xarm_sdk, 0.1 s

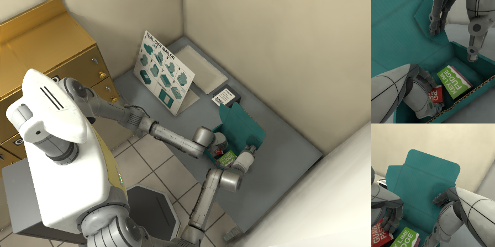R 645 -61 928, 23 38 -90, 92 22 33, 102, tips 9 -9 133, 25 109 136, 6 110 135, -11 111 131. L 582 36 846, -13 -10 -99, -98 -12 14, 42, tips 14 -22 134, 25 -81 136, 6 -78 135, -11 -80 131. Base. Camera 223 -366 2146, 19 42 -89, 89 -45 -2
right.set_servo_cartesian([645.4, -61.4, 928.0, 159.9, -17.1, 109.8])
right.set_gripper_position(839)
right.move_thumb(8.9, -8.6, 133.5)
right.move_index(25.1, 109.4, 135.7)
right.move_middle(6.5, 110.5, 135.5)
right.move_ring(-11.3, 111.4, 131.3)
left.set_servo_cartesian([582.5, 36.5, 846.5, 171.9, -4.6, -82.6])
left.set_gripper_position(342)
left.move_thumb(13.8, -21.7, 134.4)
left.move_index(24.6, -81.0, 135.7)
left.move_middle(6.3, -78.4, 135.0)
left.move_ring(-11.3, -79.9, 131.3)
base.move(0.0, 0.0, 0.0)

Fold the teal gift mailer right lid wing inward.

right.set_servo_cartesian([646.7, -61.1, 926.7, 160.1, -17.1, 109.7])
right.move_thumb(9.3, -9.3, 133.0)
right.move_index(25.1, 107.6, 136.4)
right.move_middle(6.5, 110.7, 135.5)
right.move_ring(-11.3, 111.5, 131.3)
left.set_servo_cartesian([581.1, 37.7, 835.7, 170.5, -4.8, -82.6])
left.set_gripper_position(440)
left.move_thumb(13.7, -21.0, 134.7)
left.move_index(24.9, -80.1, 135.8)
left.move_middle(8.2, -100.9, 139.1)
left.move_ring(-11.3, -80.6, 131.6)
base.move(-0.2, 0.0, 0.0)
